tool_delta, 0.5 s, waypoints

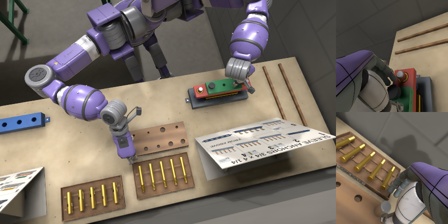R -113 839 108, 0 100 0, 24 0 -97, 41, tips 15 19 124, 24 75 125, 6 75 125, -10 40 66. L 345 781 402, 0 100 0, -74 0 -68, 42, tips 15 -18 124, 24 -75 126, 6 -75 126, -10 -40 66. Base. Camera 920, 4 95 31, 100 -4 0

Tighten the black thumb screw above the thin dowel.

R500500500500500500501t500500500i500500500r500500499 L500500500501499497479t500488500i500512500m500512500r500500499 B500500500
